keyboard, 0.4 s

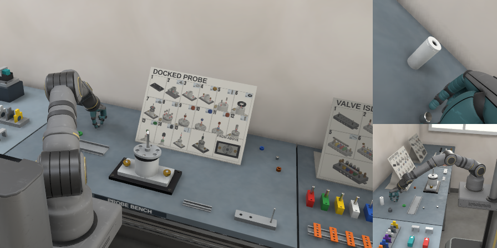R -296 726 1258, 0 100 1, 43 -1 90, 14, tips 12 21 105, 13 58 105, 5 37 62. Base. Camera 1592, 5 48 87, 100 -9 0

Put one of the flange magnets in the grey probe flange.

> d1 f1 s1 x11 thumb 0 7 0 index 0 -7 0
